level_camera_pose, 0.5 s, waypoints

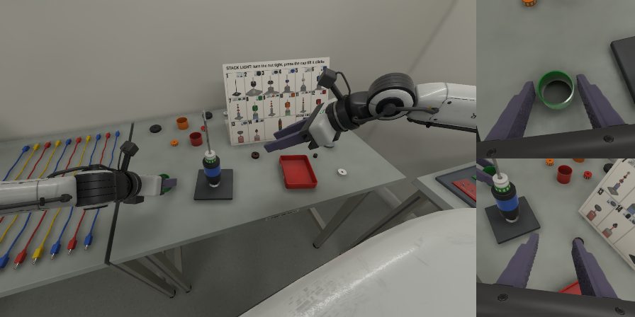R 101 330 388, -60 70 38, 54 0 84, 50. L -243 470 355, 5 77 64, 100 0 -8, 63. Base. Head -25 46. Camera 497, 0 72 70, 100 0 0
R525582347440570538554500584050 L439618339505577564600500492063 B500500500 E500500

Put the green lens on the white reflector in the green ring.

R525582347441571539555500584050 L439618339506577564600500491056
